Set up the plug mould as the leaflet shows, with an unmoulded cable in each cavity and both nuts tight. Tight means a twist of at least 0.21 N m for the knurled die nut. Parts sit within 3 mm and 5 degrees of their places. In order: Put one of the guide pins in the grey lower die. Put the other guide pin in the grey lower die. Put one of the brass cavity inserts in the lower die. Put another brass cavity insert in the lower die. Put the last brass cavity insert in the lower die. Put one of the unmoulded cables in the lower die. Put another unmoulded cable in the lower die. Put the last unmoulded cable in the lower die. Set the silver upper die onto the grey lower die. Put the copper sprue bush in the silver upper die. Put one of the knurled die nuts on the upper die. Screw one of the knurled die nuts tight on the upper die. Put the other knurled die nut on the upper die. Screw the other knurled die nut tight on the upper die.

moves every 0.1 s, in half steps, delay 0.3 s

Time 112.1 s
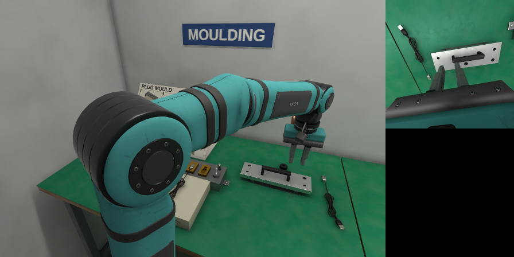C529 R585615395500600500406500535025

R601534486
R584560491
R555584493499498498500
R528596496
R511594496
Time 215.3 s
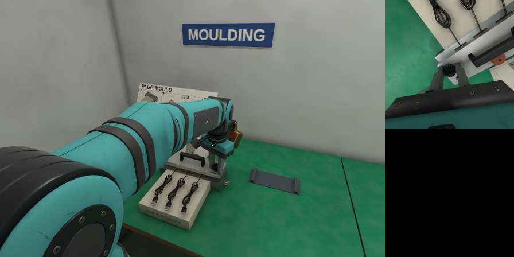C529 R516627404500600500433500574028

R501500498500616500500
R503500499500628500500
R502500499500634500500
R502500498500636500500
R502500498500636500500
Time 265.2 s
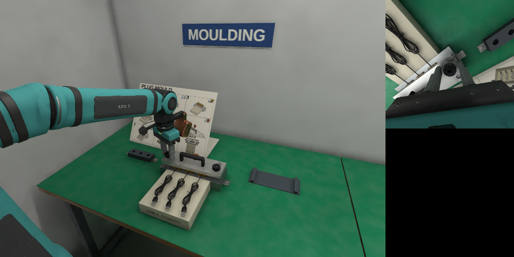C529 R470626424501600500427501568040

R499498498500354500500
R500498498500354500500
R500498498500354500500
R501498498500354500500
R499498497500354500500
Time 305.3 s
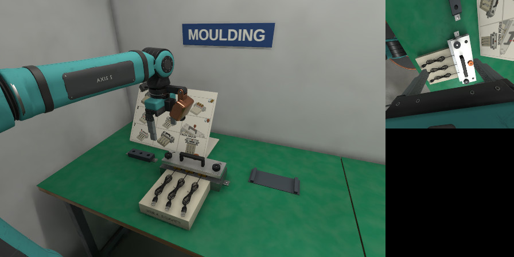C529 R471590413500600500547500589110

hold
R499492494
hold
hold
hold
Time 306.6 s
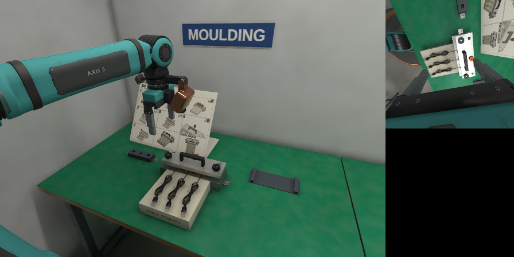C529 R471582407500600500541500591110

done
